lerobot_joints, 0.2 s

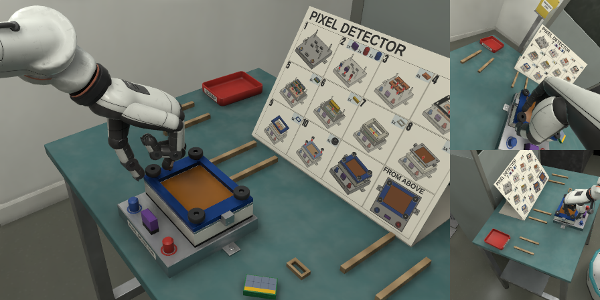R joints -9 -22 129 -43 53 33, 490 12 96, -1 -2 -100, 92 -40 0, 16, tips 21 40 177, 21 94 178, 9 61 105, -14 57 94, -31 55 84. Torso joints 355. Base. Camera 68 -517 611, 61 52 -59, 64 -77 -2
{"j1.pos": -9.4, "j2.pos": -22.3, "j3.pos": 128.8, "j4.pos": -42.5, "j5.pos": 53.0, "j6.pos": 33.4, "grip.pos": 12, "thumb_x.pos": 20.8, "thumb_y.pos": 39.9, "thumb_z.pos": 176.6, "index_x.pos": 21.4, "index_y.pos": 93.6, "index_z.pos": 177.8, "middle_x.pos": 9.3, "middle_y.pos": 61.3, "middle_z.pos": 105.4, "ring_x.pos": -14.1, "ring_y.pos": 57.0, "ring_z.pos": 93.5, "little_x.pos": -30.5, "little_y.pos": 55.5, "little_z.pos": 84.3, "t1.pos": 355.0, "forward.pos": 0.0, "left.pos": 0.0, "turn_left.pos": 0.0}

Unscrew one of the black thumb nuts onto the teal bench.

{"j1.pos": -11.3, "j2.pos": -21.4, "j3.pos": 128.2, "j4.pos": -47.1, "j5.pos": 56.7, "j6.pos": 40.2, "grip.pos": 12, "thumb_x.pos": 21.0, "thumb_y.pos": 40.2, "thumb_z.pos": 176.7, "index_x.pos": 21.2, "index_y.pos": 92.8, "index_z.pos": 177.7, "middle_x.pos": 9.0, "middle_y.pos": 61.5, "middle_z.pos": 105.2, "ring_x.pos": -14.2, "ring_y.pos": 57.5, "ring_z.pos": 93.0, "little_x.pos": -30.4, "little_y.pos": 55.4, "little_z.pos": 84.4, "t1.pos": 355.0, "forward.pos": -0.2, "left.pos": 0.0, "turn_left.pos": 0.0}
